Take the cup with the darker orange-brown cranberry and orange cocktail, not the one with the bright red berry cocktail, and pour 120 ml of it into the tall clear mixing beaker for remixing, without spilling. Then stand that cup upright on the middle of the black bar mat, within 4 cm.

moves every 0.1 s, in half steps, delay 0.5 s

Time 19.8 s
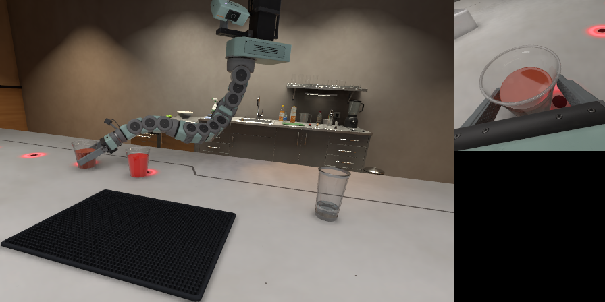C515 R349581477426550455448500585098e456554528

R500500500500500500497
hold
R500500500500500500497
hold
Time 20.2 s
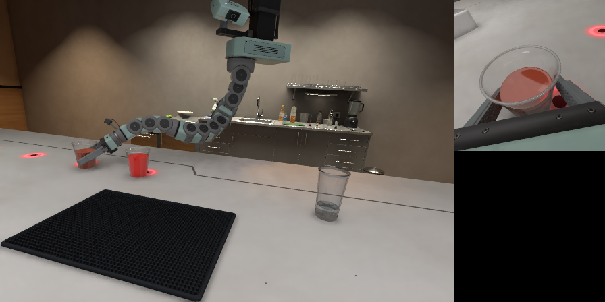C515 R349581477426550455448500585092e456554528

R500500500500500500497
hold
R500500500500500500497
hold
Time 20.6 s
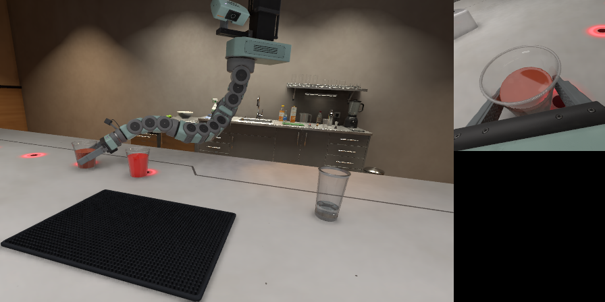C515 R350581477426550455448500585086e456554528

R500500500500500500497
hold
R500500500500500500497
hold
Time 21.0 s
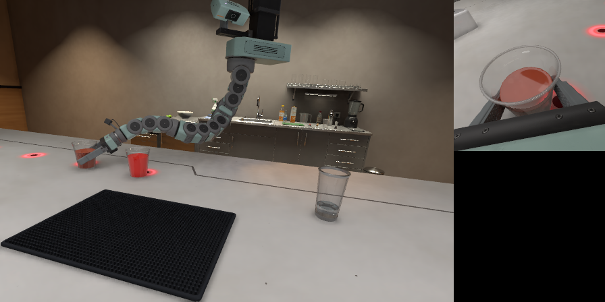C515 R350581477426550455448500585080e456554528

R500494500
R500484500
R498466499500500500497
R498450499
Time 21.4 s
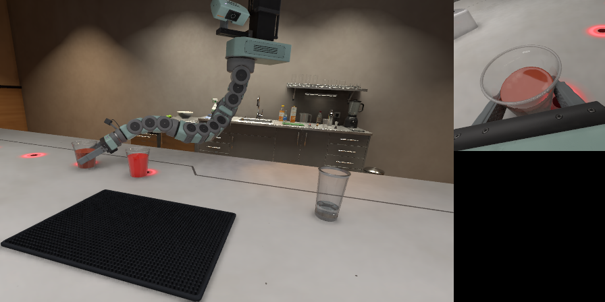C515 R350581477426550455448500585077e456554528

R501434498
R501422498
R499414498
R498414499
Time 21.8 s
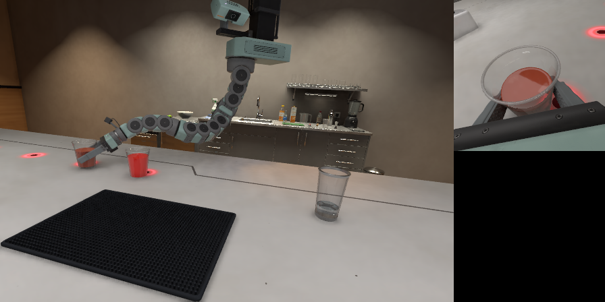C515 R350579477426550455448500585075e456553527

R499422498
R498428499
R498442501
R500460500
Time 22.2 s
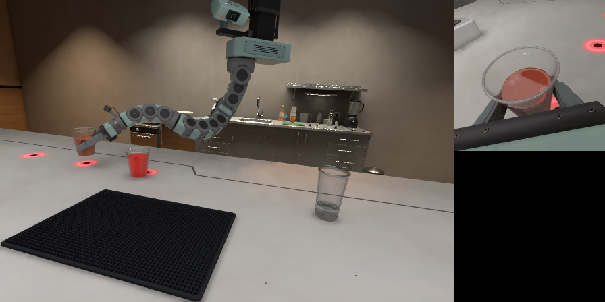C515 R350562477426550455448500585075e454544524

R500476500
hold
hold
hold
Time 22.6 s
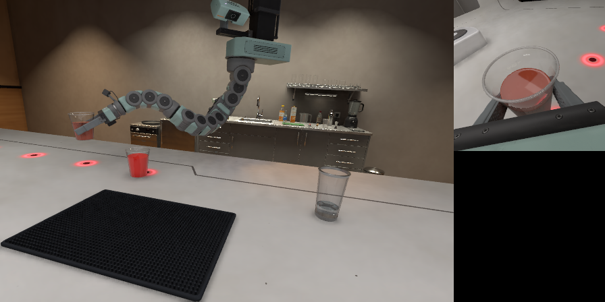C515 R350547477426550455448500585075e452536522

R507498490500498500500
R518498480500496500500
R531498469500492500500
R544498460500490500500e537492477
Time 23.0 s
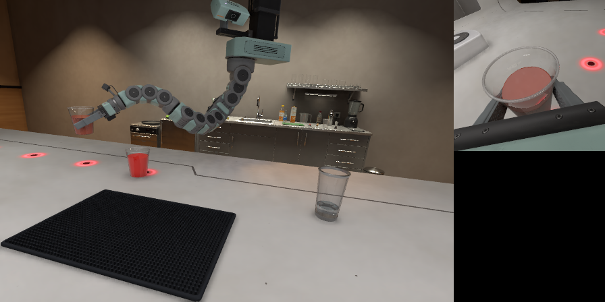C515 R350544477426550455448500585075e451534522

R558496448500488500500
R569496438500486500500
R579498433500482500500
R588496431500482500500
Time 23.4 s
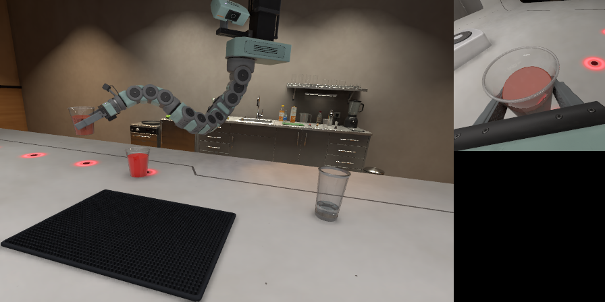C515 R353544474428550453445500584075e454534520

R592496432500480500500
R593494433500480500500
R592494436499480502500
R597496436500480500500
